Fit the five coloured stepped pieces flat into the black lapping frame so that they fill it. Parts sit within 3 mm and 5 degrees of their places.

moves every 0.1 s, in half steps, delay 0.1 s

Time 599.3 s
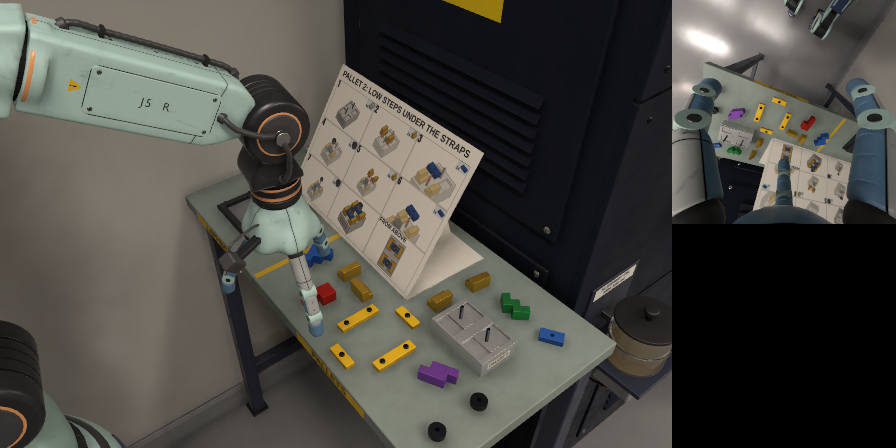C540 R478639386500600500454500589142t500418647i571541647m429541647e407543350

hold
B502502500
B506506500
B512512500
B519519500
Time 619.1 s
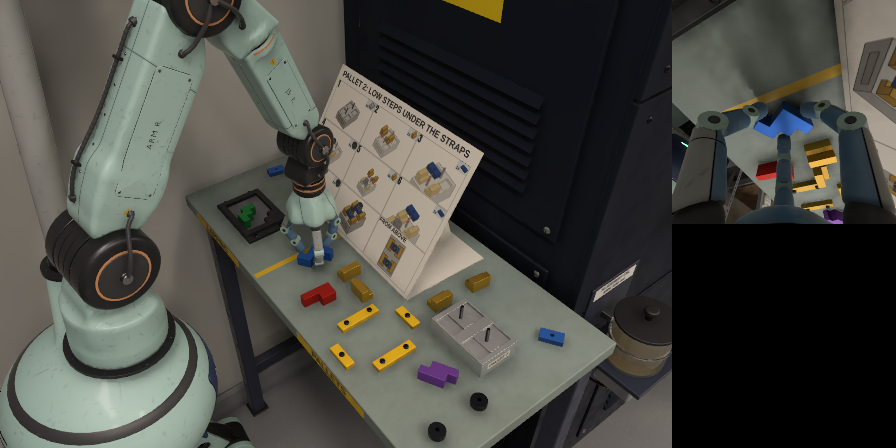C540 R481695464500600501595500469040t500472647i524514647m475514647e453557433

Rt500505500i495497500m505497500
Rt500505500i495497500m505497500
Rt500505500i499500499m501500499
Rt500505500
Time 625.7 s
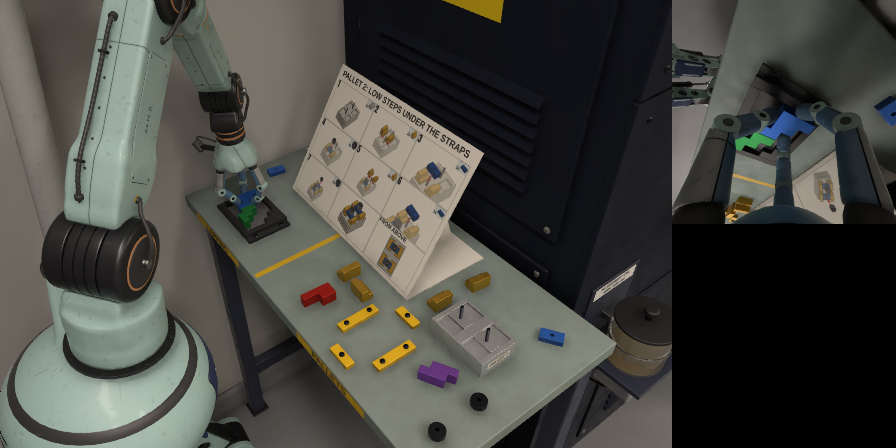C540 R441693505503600499581498559029t500483646i522512646m477513646e434562454

Ri513508500m492505500
Rt500490500i512507500m497502500
Ri508505500
Ri498499501
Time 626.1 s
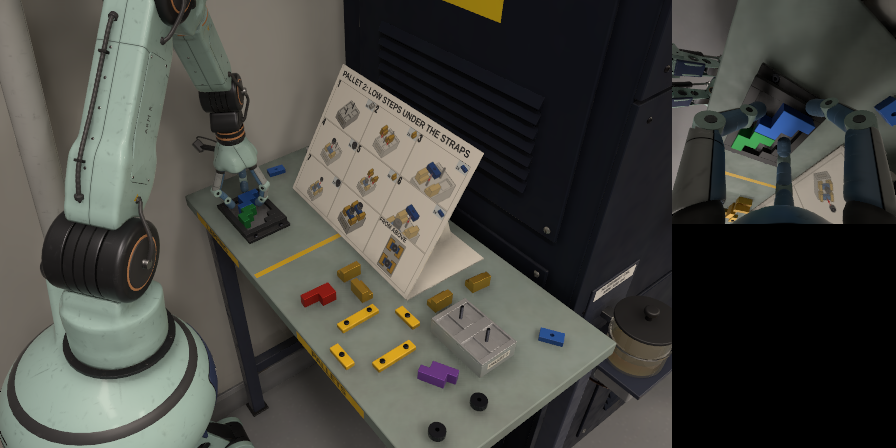C540 R441693506503600499581498559055t500468646i534519646m469518647e434563454

Ri494497501m501499500
Ri494496500
hold
Ri498499500
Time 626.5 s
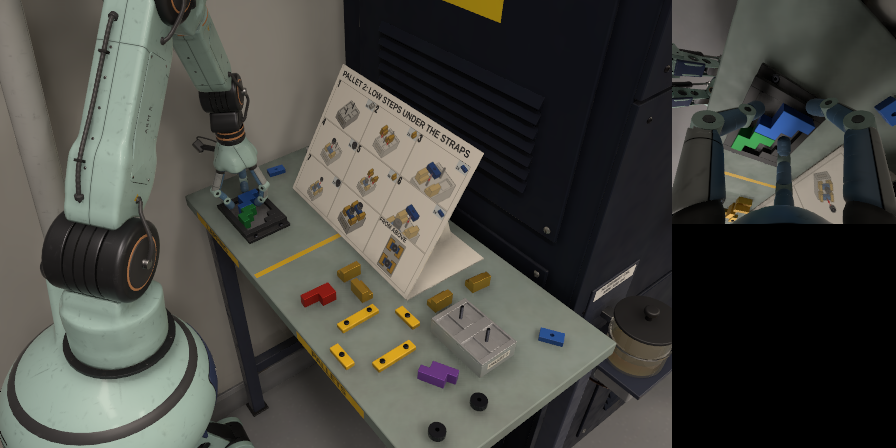C540 R441693506503600499581498559052t500467646i531518647m471517647e434563454

Ri498499500
hold
Ri498499500
R500498500
R501484502
R505470506500496500500i497499499
R514460517500484500500i499500499
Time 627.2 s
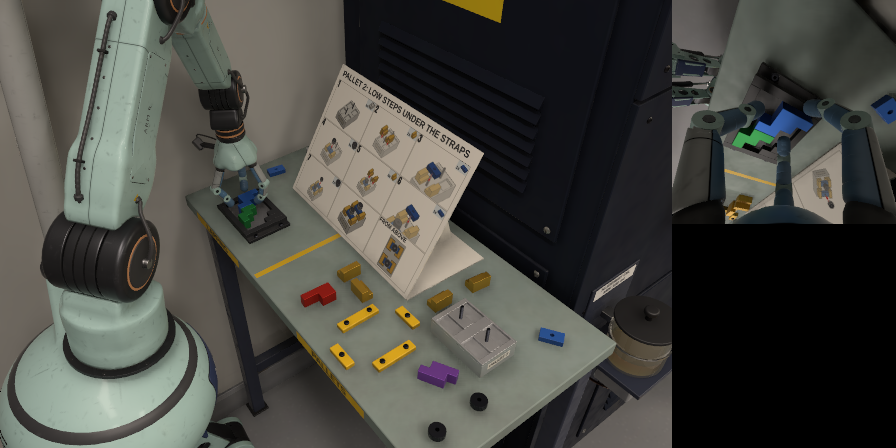C540 R441691506503600499580498559051t500467646i529517647m471517647e434562453

R523458533500474500500
R529468543500468500500i501500500
R532484546500466500500
R536494548500464500500
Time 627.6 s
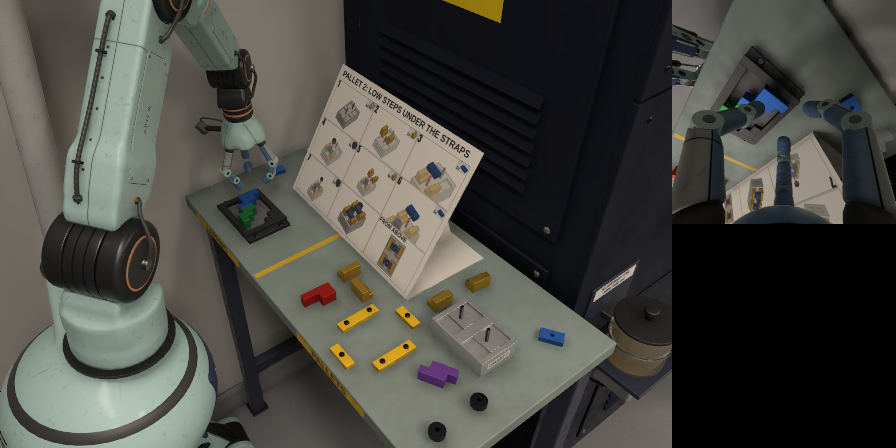C540 R446683513503600500567498574050t500467646i529516646m471517647e435561452

R537498550500464500500
R538500551500464500500
R541500552500464500500
R542500553500464500500
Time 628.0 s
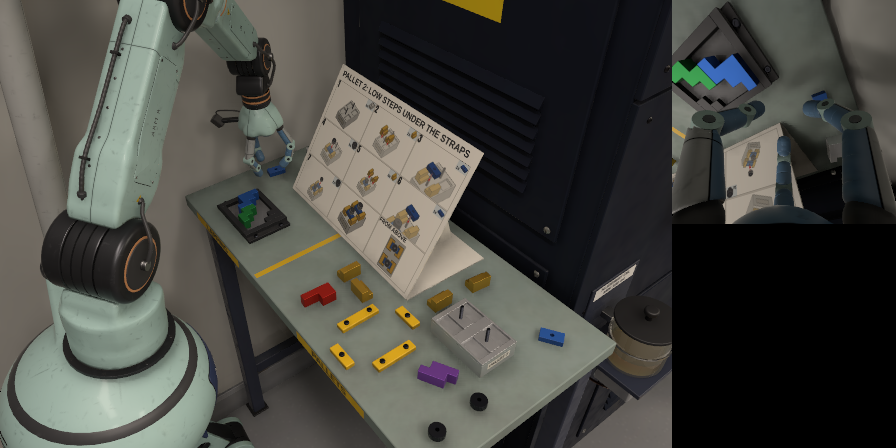C540 R454683524502600500544499590050t500467646i529516646m471517647e438566457

R545500554501464502500
R546502555501464502500
R548502557500464500500
R549502558500464500500
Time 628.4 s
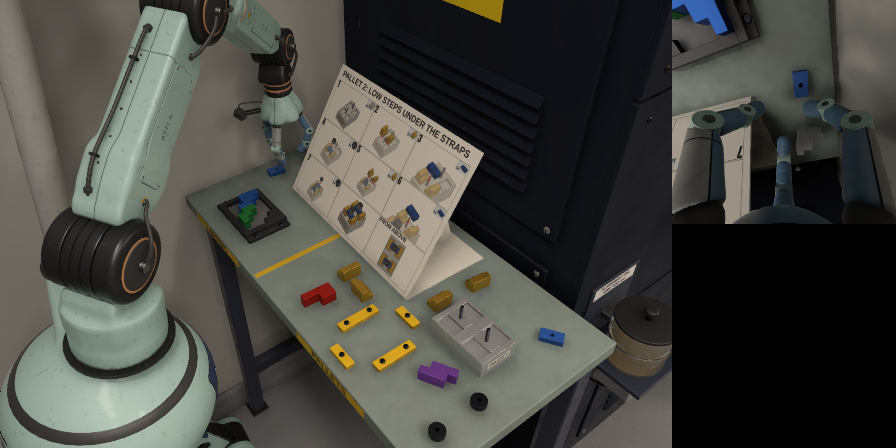C540 R464683536501600501518499598050t500467646i529516646m471517647e442574464

R548500557500466500500
R547502552502468499500
R545504544502470499500
R538514526500474500500
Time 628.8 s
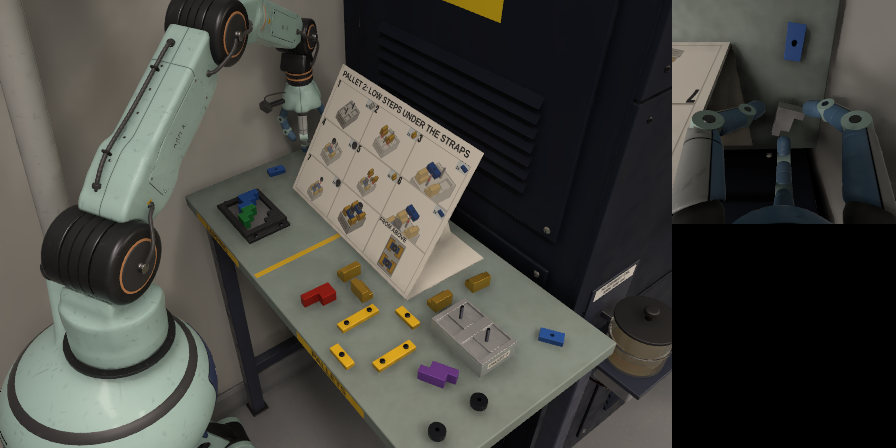C540 R474683548500600501493500600050t500467646i529516646m471517647e447586472

R532522508500478500500
R520526497500486500500
R508522497
R502514499
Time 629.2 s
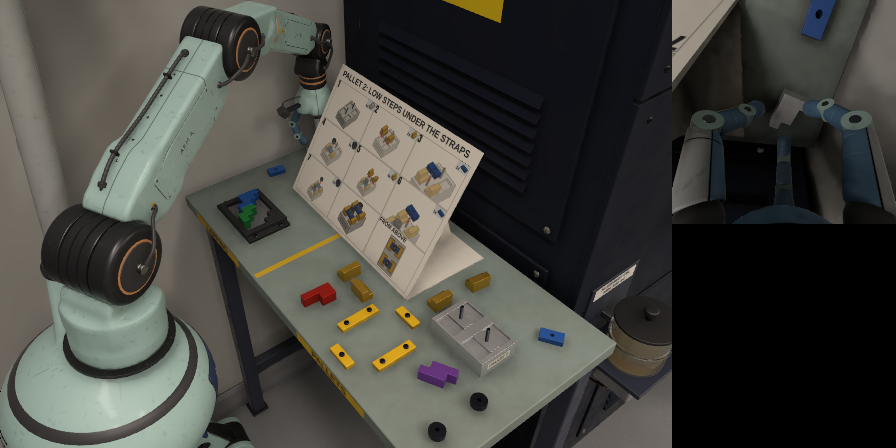C540 R480687550500600500479500598050t500467646i529516646m471517647e451594475

hold
R500500500
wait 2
R498508501t500493500i506504500m495503500
R498518504
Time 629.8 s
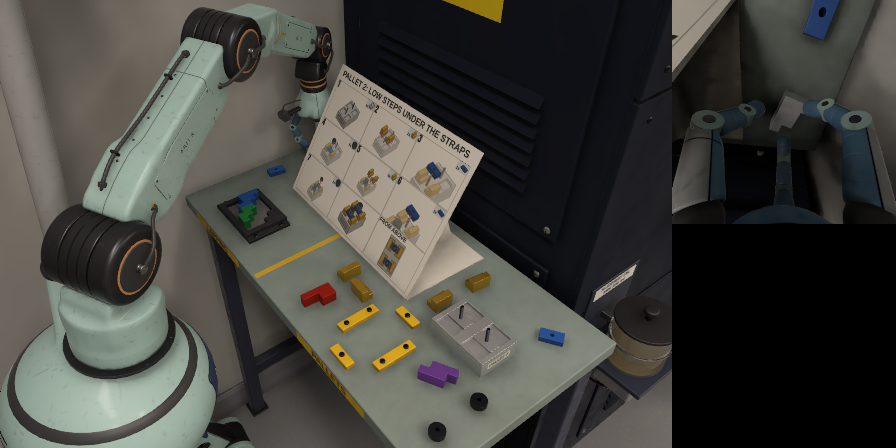C540 R480689550500600500479500598051t500466646i529516646m471517647e451594475

R498522504
R498520504
R498518501
R500514500
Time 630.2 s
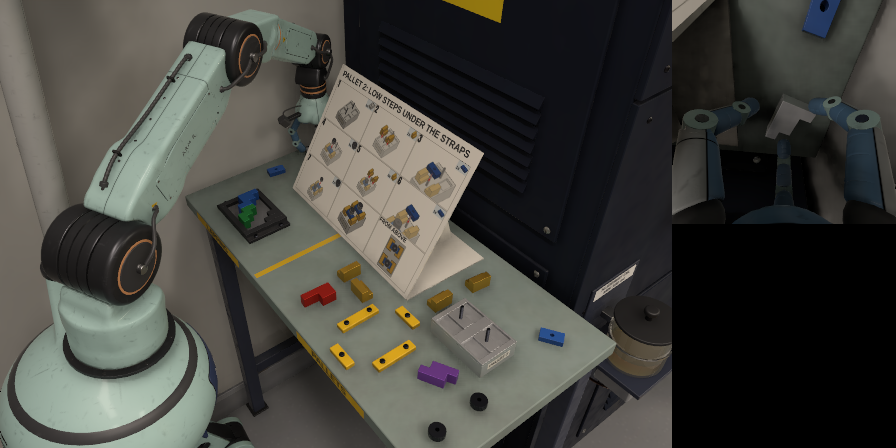C540 R480693550500600500479500598063t500460646i535520646m466520647e451597476

R500508500
hold
hold
Rt500504500i496498500m504498500
hold
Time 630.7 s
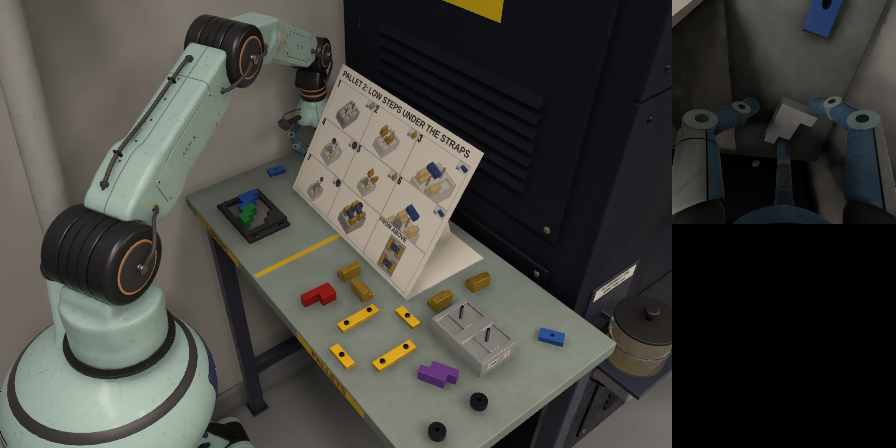C540 R480694550500600500479500598063t500460646i535520646m466520647e451598477

Rt500504500i496498500m504498500
Rt500504500i496498500m504498500
Rt500504500i496498500m504498500
Rt500504500i496498500m504498500
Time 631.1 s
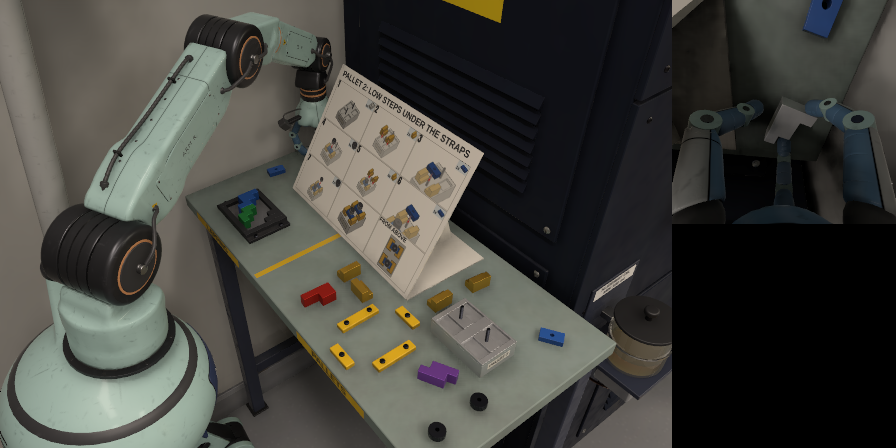C540 R480694550500600500479500598052t500466646i530518646m471517647e451598477

Rt500504500i501500500m500500499
Rt500504501m499500500
Rt500504501
Rt500505500
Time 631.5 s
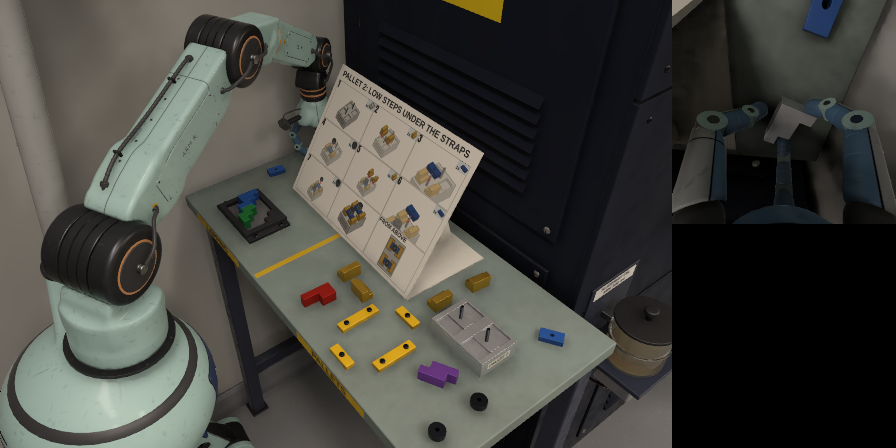C540 R480694550500600500479500598049t500471647i531517647m470517647e451598477

Rt500506500
Rt500506500
Rt500505500m501500500
Rt500506500
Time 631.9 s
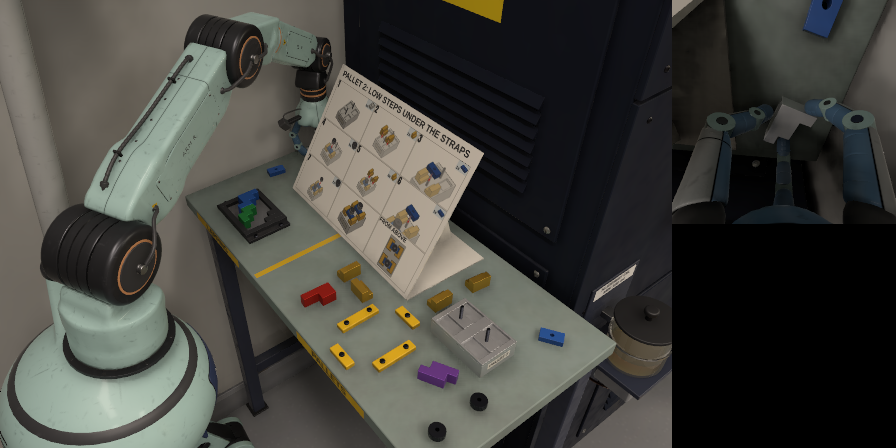C540 R480694550500600500479500598045t500478647i531517646m470517647e451598477

Rt500506500
Rt500505500
Rt500502499i496498500m504498499
Rt500504497i492496498m508495497
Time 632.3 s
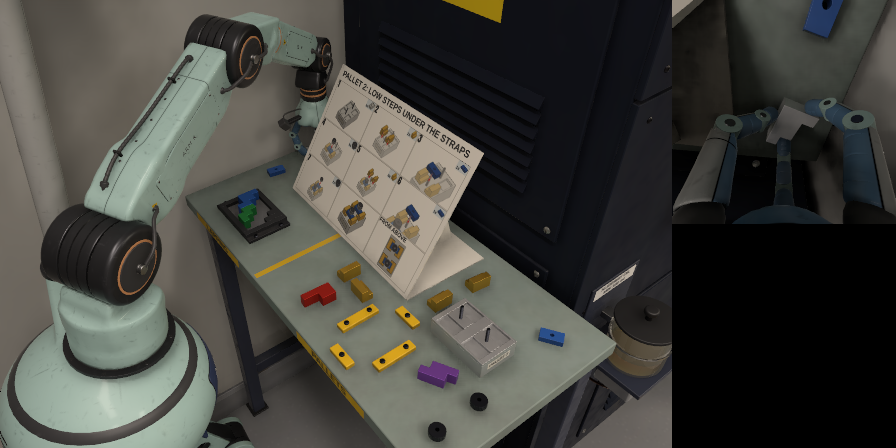C540 R480694550500600500479500598041t500484647i531517646m471517647e451598477

Rt500502498i495497499m506497498
hold
Rt500503499i495497499m506498499
Rt500504498i493497498m507497498
hold
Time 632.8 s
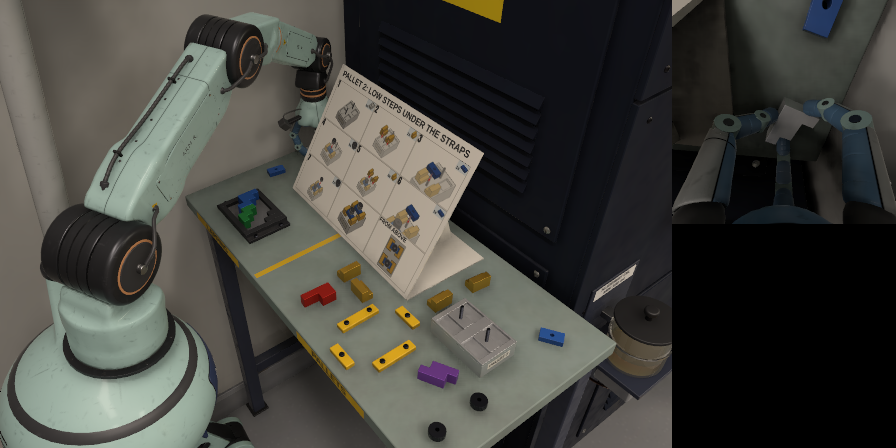C540 R480694550500600500479500598038t500484646i529516646m472515646e451598477

Rm508496498
Ri493497498
R500498500
R499484498i492497498
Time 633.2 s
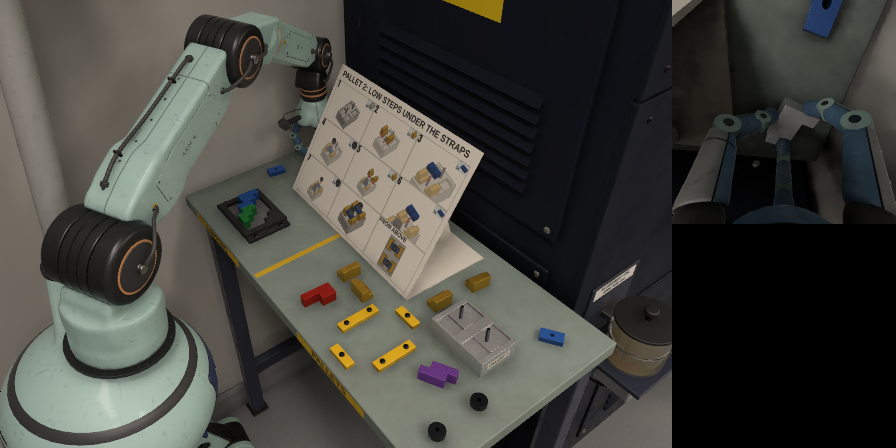C540 R480694550500600500479500598037t500485645i529516646m472515646e451598477

R496466498500496500500m509496497
R485446497500486500500t500504498
R470440491500474500500i491496497
R455450482498460501500t500505498i490495497m510495497
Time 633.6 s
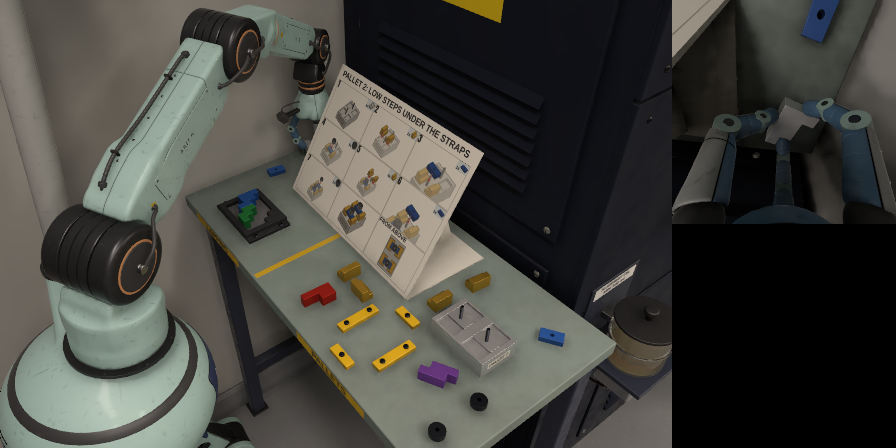C540 R478688550500600500475500597037t500485645i529516646m472515646e450594475

R445468472498448501500
R446486461498442501500
R453494453498440501500i491496497m511495497
R459498446498440501500
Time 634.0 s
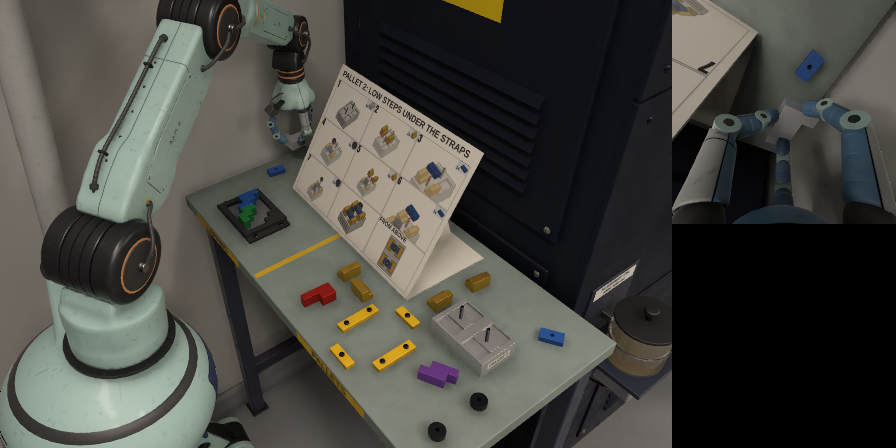C540 R468681544500600500442500581036t500485645i528515646m472514646e444582470

R466498441498440501500
R473498437498440501500
R477498436500440500500
R480498437499440498500
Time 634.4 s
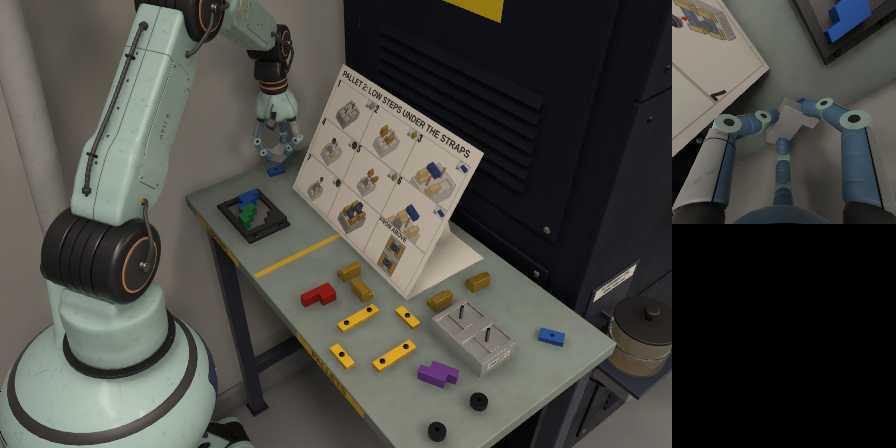C540 R460681531500600500412500547036t500485645i528515646m472514646e441572462

R483498437497440500500
R486500440497440500500
R488500440498440501500
R487502442498440501500
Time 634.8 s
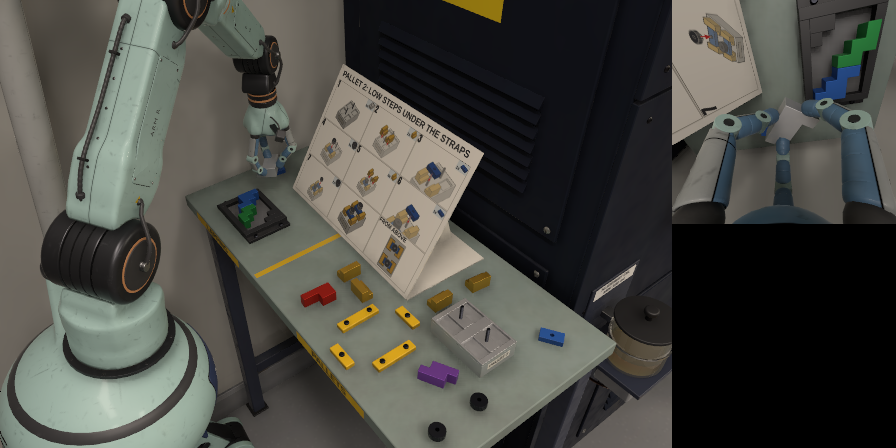C540 R456681518501600500400501503036t500485645i528514646m472514646e439564454

R488506443497442500500
R490512452499450498500
R492516461500460500500
R494518474498474501500
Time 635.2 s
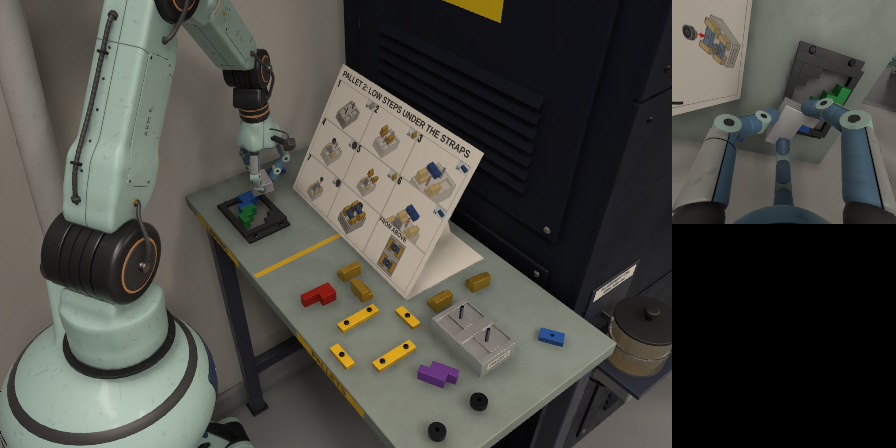C540 R453682506502600499408501462036t500485645i528514646m472514646e438559447

R497520487498486501500
R499514496
hold
hold
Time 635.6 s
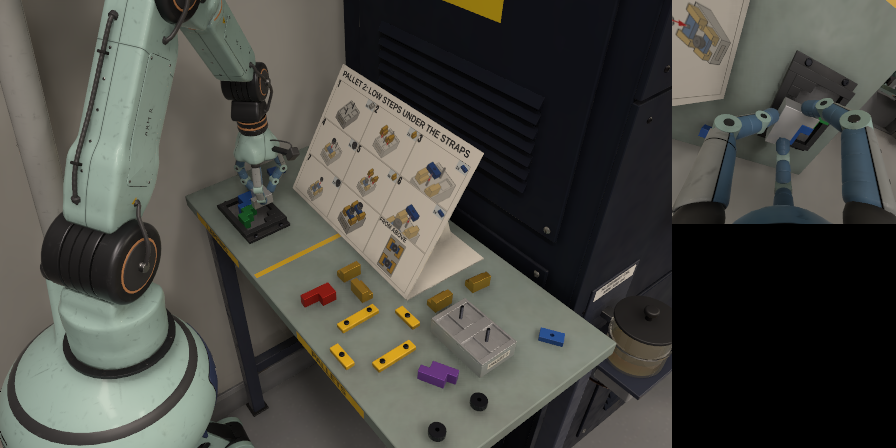C540 R453686502501600499414501450036t500485645i528514646m472514646e438559447

hold
Rt500504499i490497497m511495496
hold
hold
hold
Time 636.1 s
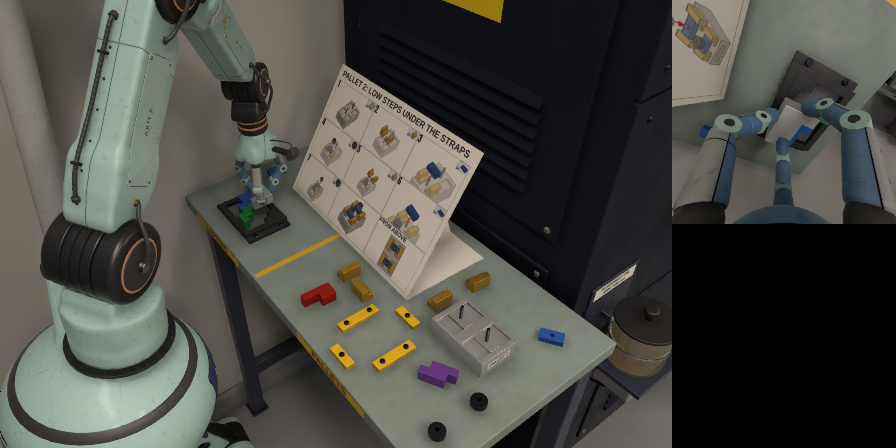C540 R453686502501600499413501450036t500485646i528515646m472514646e438559447

R499502498500498500500
R498504497502496503500
R498508497504496505500
R499508498
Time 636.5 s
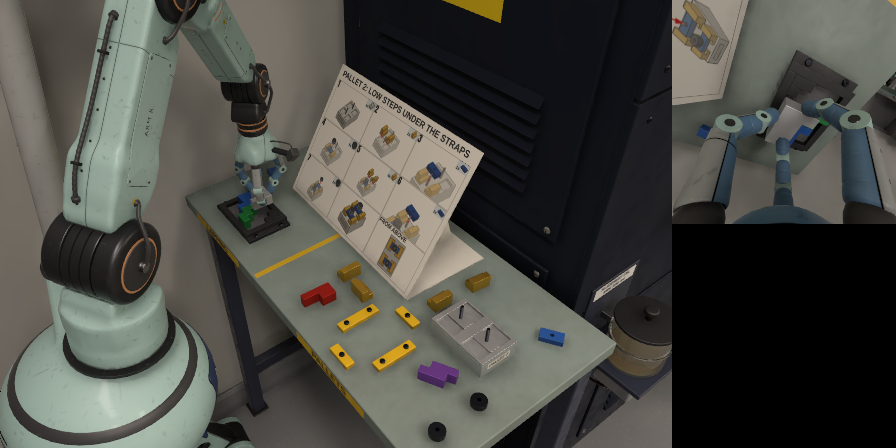C540 R452687502500600500414500449036t500485646i528515646m472514646e439559447

R499508498
R499508498
R497506500501500502500
R497504500502500503500
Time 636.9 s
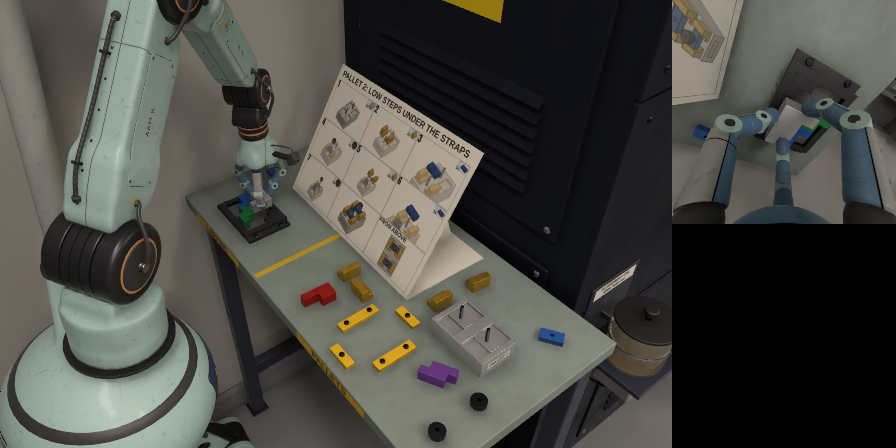C540 R452689501499600501415500448036t500485646i528515646m472514646e439560448

R497502500
R497502500501500502500m512496496
R497504500502500503500
R500504500504500505500
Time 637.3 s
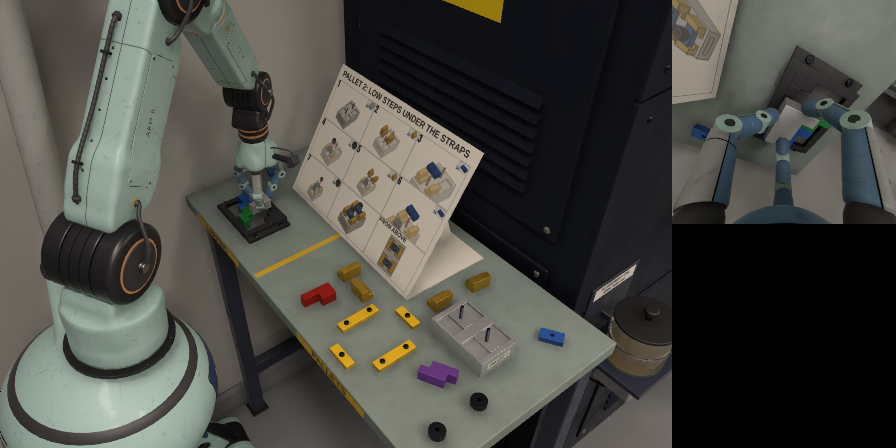C540 R451689501498600502415499448036t500485646i528515646m472514646e439560448

R500504500505500506500
R500504497506500508500
R500504497505500506500i490498497
hold
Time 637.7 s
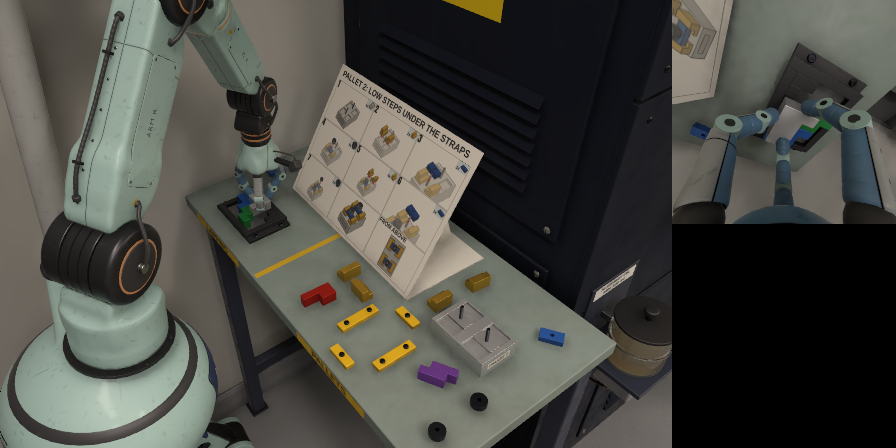C540 R451690501493600506415497448036t500485646i528514646m473514646e441560447

hold
hold
Rt500502499i495499499m506498498
Rt500501500i499500500m501500500
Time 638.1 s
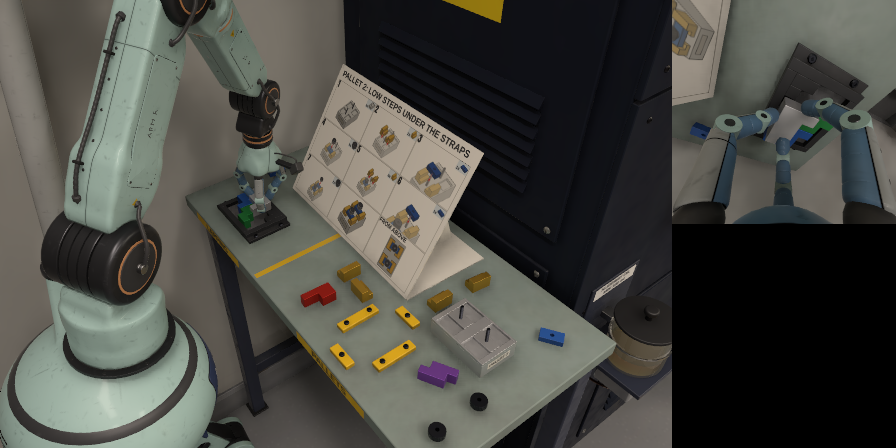C540 R451691501492599507415497448036t500485646i528514646m473514646e441560447

Rt500498500i502501500m498501500
Rt500496500i503502500m497502500
Rt500483500i509506500m491506500
Rt500479500i509507500m491506500
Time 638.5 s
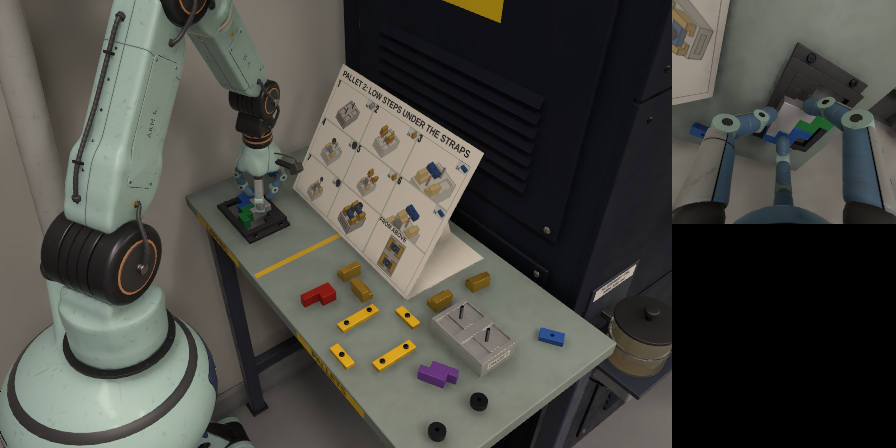C540 R451691501492599507415497448042t500481646i531516646m470516646e441560447

Rt500484500i504504500m496503500
Ri498500500m502500500
Ri496499500
hold
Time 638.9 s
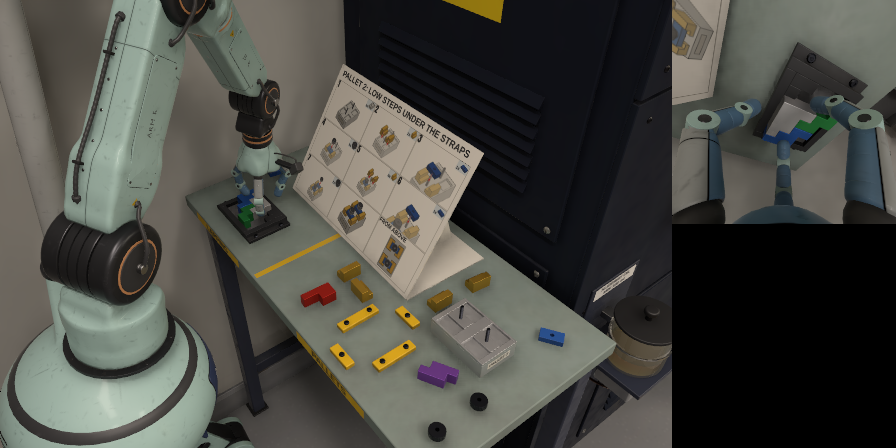C540 R451691501492599507415497448063t500462646i536520646m465520646e441560447

hold
hold
R500484500500502500500
R503468495500506500500
R517464476500524500500
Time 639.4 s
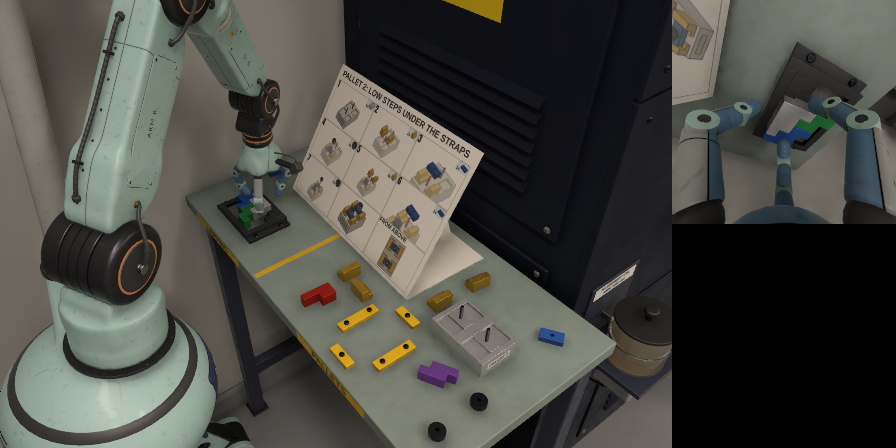C540 R451689501492599507414497448061t500462646i534520646m466519647e441559446

R534470455499544498500
R545480441499554498500
R549490433499558498500
R552496431497560500500
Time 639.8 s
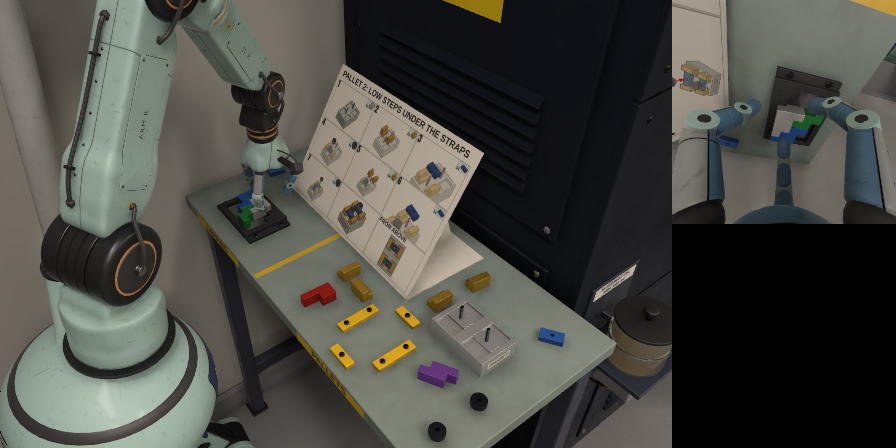C540 R457683493495599509404497474061t500462646i534520646m466519647e440554437

R552498431497560500500
R551500429497558500500
R551500429496558498500
R551500429496560498500
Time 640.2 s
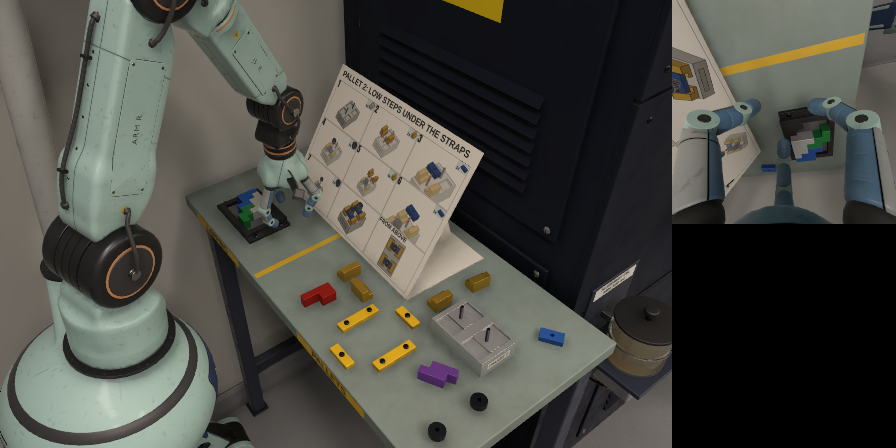C540 R469683478498600509402497519061t500462646i534520646m466519647e442551429

R552500431497560500500
R552500431497560500500
R554500429497560500500
R552500431496558501500
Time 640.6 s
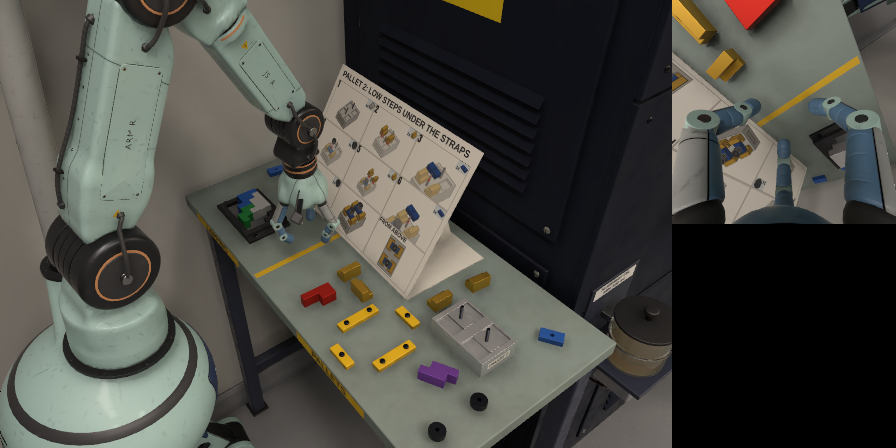C540 R480683462502600508420497560061t500462646i534520646m466519647e444550422

R552500431496560501500
R552500431497560500500
R552500431497560500500
R552502428496560501500
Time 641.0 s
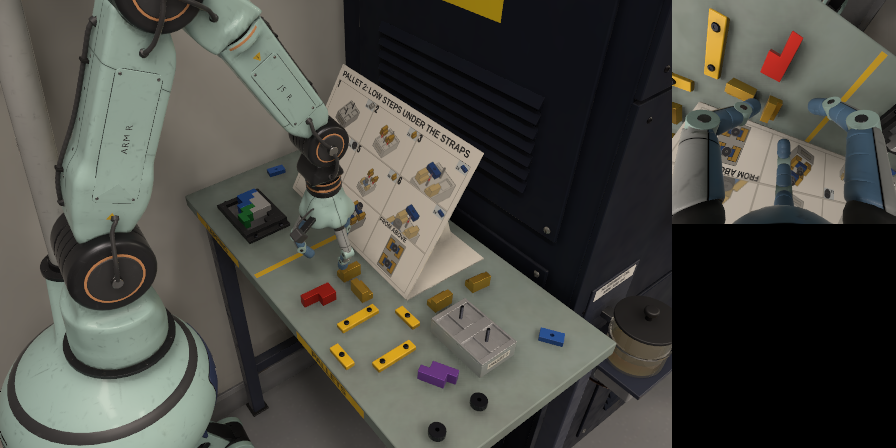C540 R491683447503600505454497589061t500462646i534520646m466519647e446550418

R552502431497558502500
R552500431498560501500
R552500431497560500500
R551502429498558501500
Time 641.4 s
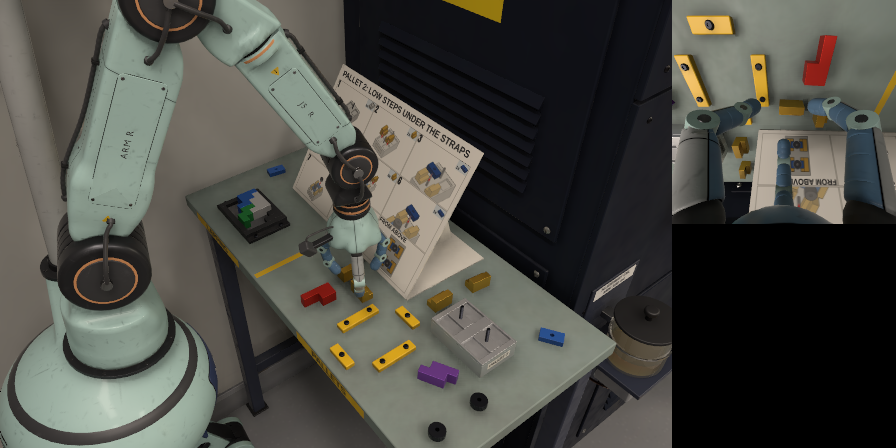C540 R502683432503600502498498600061t500462646i534520646m466519647e451551414

R554502429498558501500
R552500431498560501500
R551500429498560501500
R551502429498558501500
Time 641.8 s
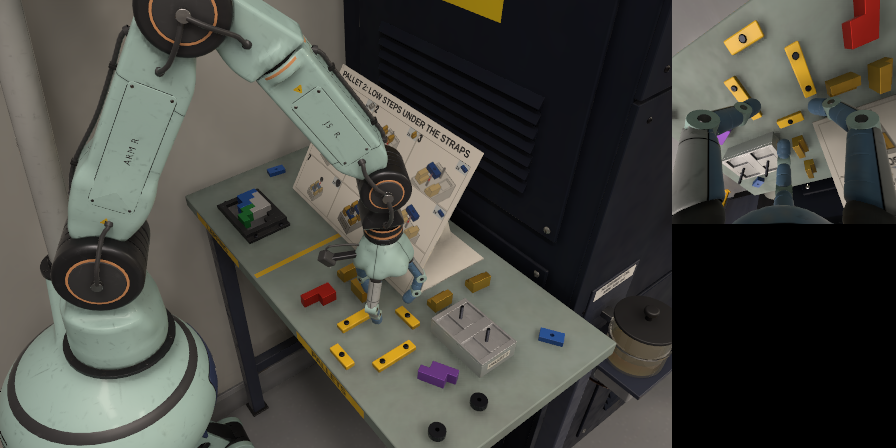C540 R513683416502600501542498591061t500462646i534520646m466519647e458554410

R552502431498558501500
R551504432498558501500
R549510433500558500500
R542516444500550500500
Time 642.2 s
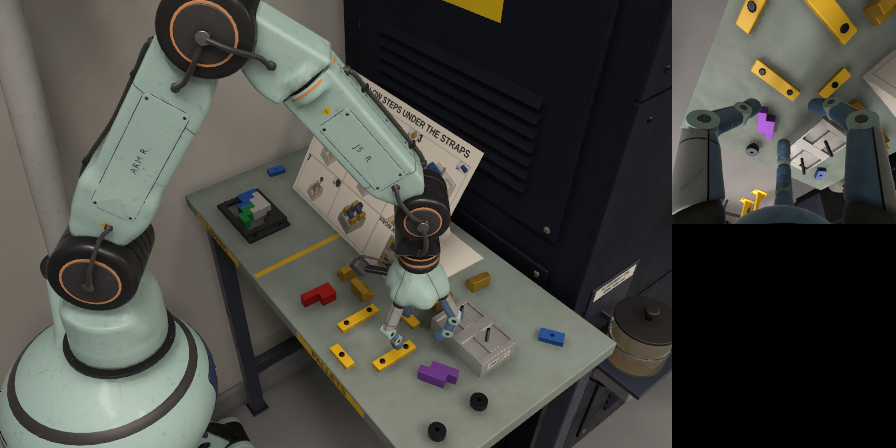C540 R525683401500600500577500564061t500462646i534520646m466519647e466558404

R531520455500540500500
R519522472500524500500
R508520488
R503512498
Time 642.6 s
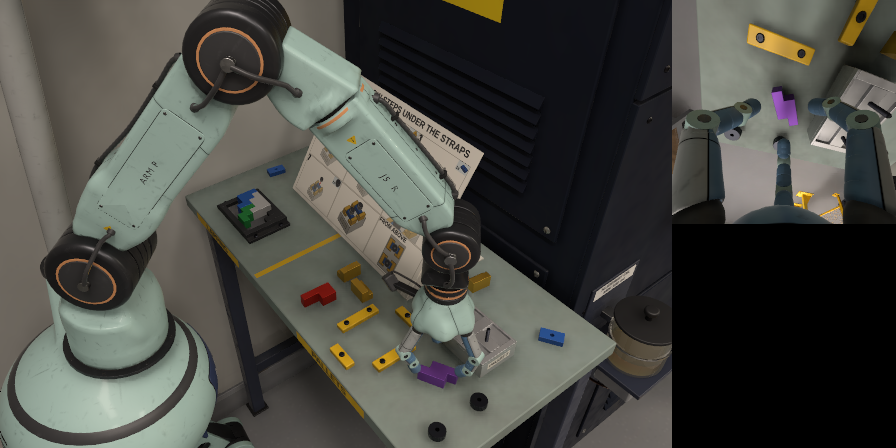C540 R532687391500600501592500538061t500462646i534520646m466519647e473563400

R500504500
hold
hold
hold
R501510502500502500500t500501500i498499500m502499500
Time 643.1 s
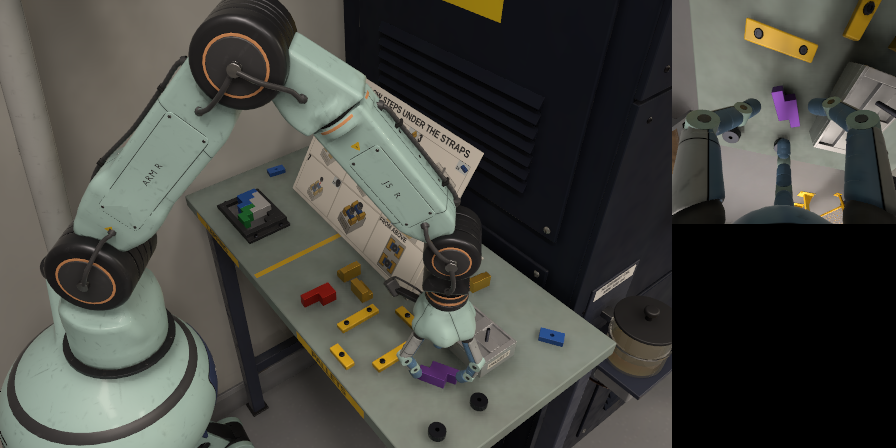C540 R532689391500600501593500538061t500462646i534520646m466519647e474564399

R500518503t500505499i494496499m507496499
R500522503500502500500t500501500i499499500m502499500
R501520502500502500500t500505499i495497499m505497499
R500518500500502500500t500499501i501501501m499501501
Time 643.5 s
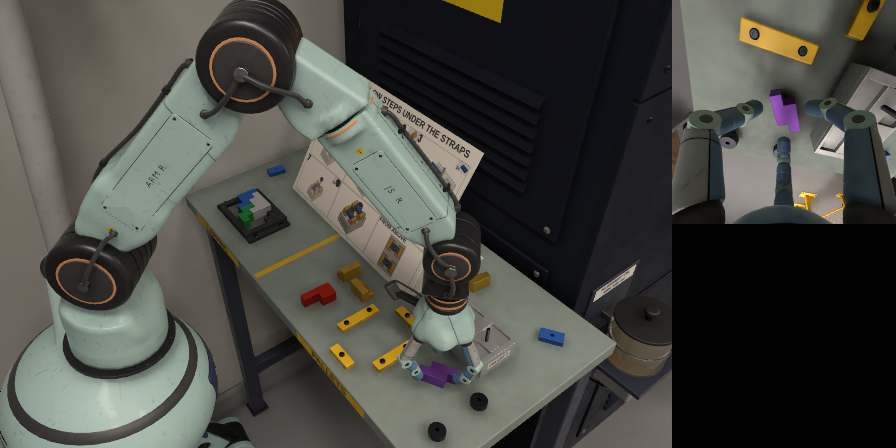C540 R532692391500600500593500537053t500465646i531517646m470517646e475565399

R500516500
hold
Rm499501500
hold
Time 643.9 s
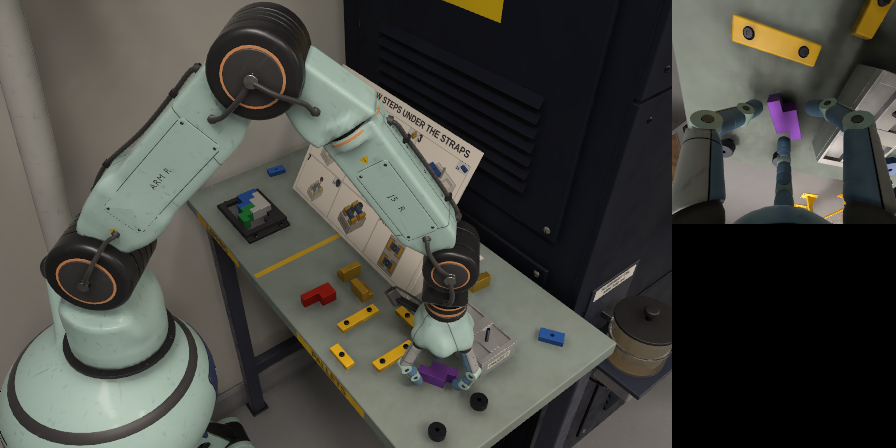C540 R532695391500600500593500536055t500464647i531518647m470517647e477567399

hold
Rt500506500i496497500m505497500
hold
Rt500506500i496497500m505497500
Rt500506500i495498500m505497500
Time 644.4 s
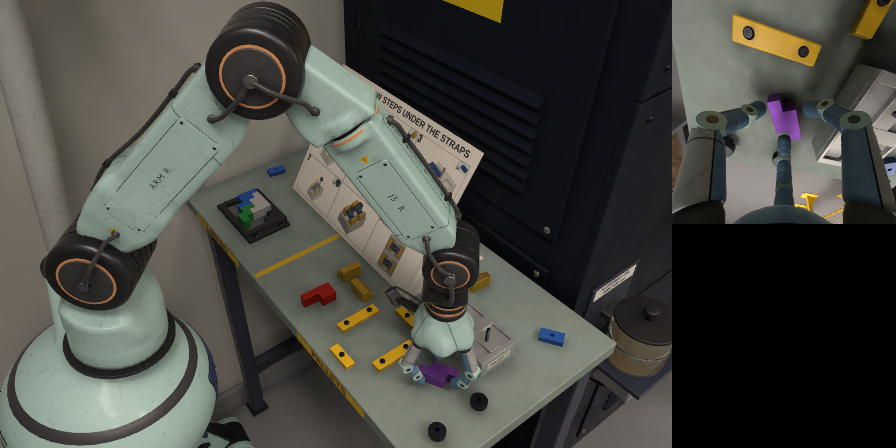C540 R532695391500600500593500536046t500469647i528516647m473516647e477567399

Rt500506500i495498500m505497500
Rt500506500i495498500m505497500
Rt500506500i496497500m505497500
Rt500503500i496497500m505497500
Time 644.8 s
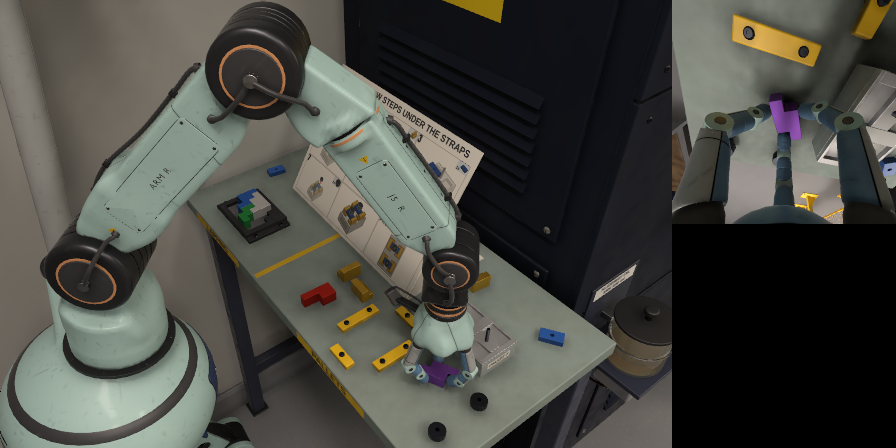C540 R532695391500600500593500536034t500476647i523514647m479512647e477567399

Rt500500499i500499500m505497500
Rt500505498i496497498m504498498
Rt500509497i491495496m507496496
Rt500511496i486492494m510495494
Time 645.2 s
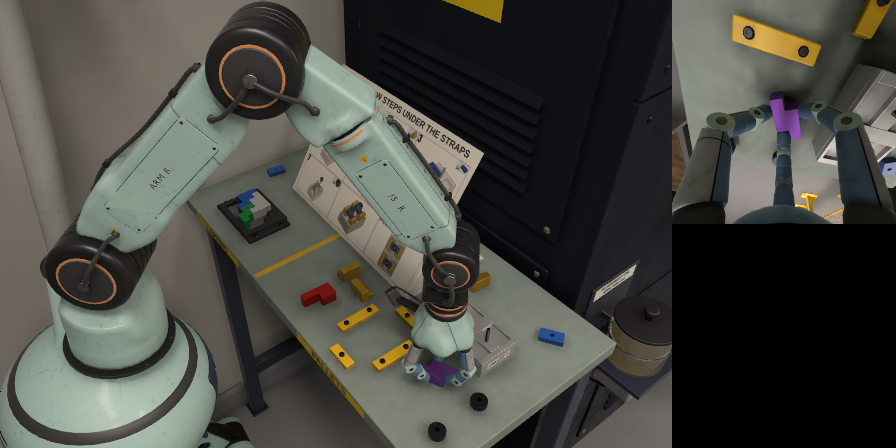C540 R532695391500600500593500536030t500478647i523513647m482510647e477567399

hold
hold
R500484500t500508497i488492494m509496496
R498464501
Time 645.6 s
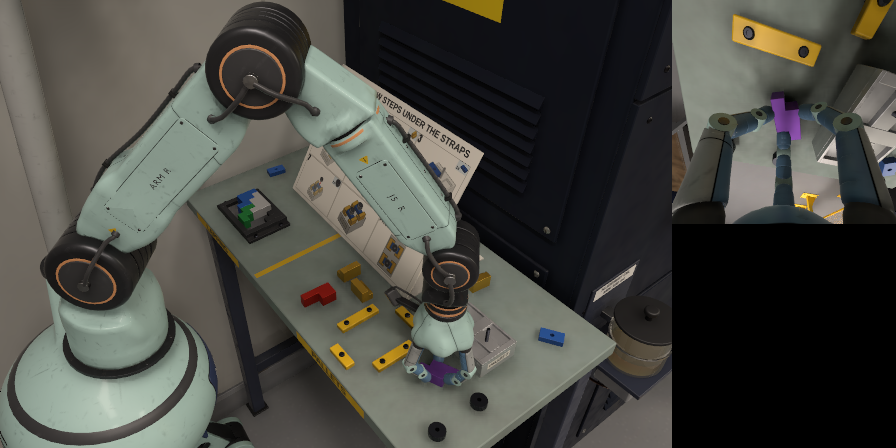C540 R532695391500600501593500536028t500480646i522514647m483509646e477567399

R492446509500492500500
R480438523500484500500
R462446548500480500500i488491495m509497497
R444462568500476500500
